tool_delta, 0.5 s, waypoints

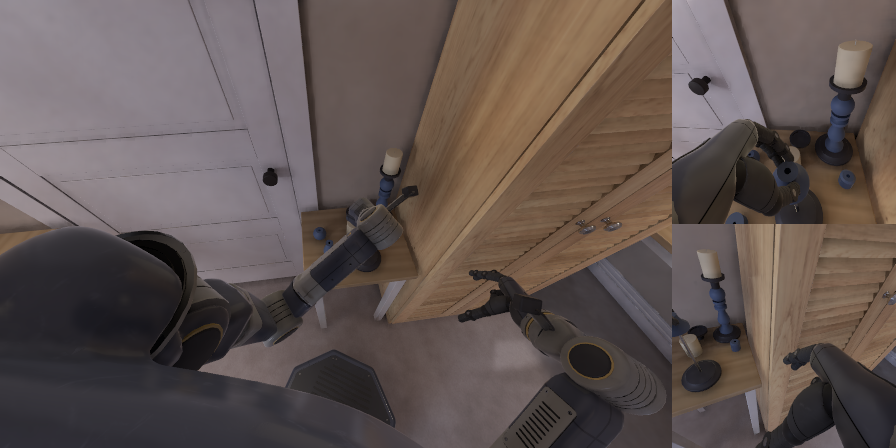R 309 512 175, -42 87 27, 54 0 84, 96, tips 15 -12 123, 23 106 124, 6 106 125, -10 40 66, -22 39 60. L 111 529 409, 38 89 26, 56 0 -83, 24, tips 15 -27 124, 24 -64 125, 7 -66 125, -10 -43 56, -22 -42 51. Base. Camera 1495, 0 80 60, 100 0 0

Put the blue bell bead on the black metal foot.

R500500500t500500500i500500500r500500500l500500500 L443501610500500500485t501484496i498506498m500510496r500500500l500500500 B500500500
